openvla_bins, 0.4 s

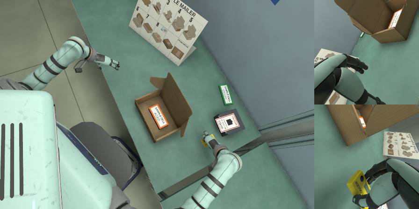R 253 182 910, 16 15 98, -50 -84 21, 35, tips 13 16 104, 17 63 105, 3 63 105. L -243 -184 920, -1 21 98, -100 2 -1, 74, tips 12 4 105, 18 -83 106, 3 -83 105. Base. Camera 971, 12 -33 -94

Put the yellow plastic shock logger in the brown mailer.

111 151 96 127 122 180 63 128 128 128 128 128 128 128 128 128 128 128 128 128 128 128 235 128 128 128 128 128 128 128 128 128 128 128 128
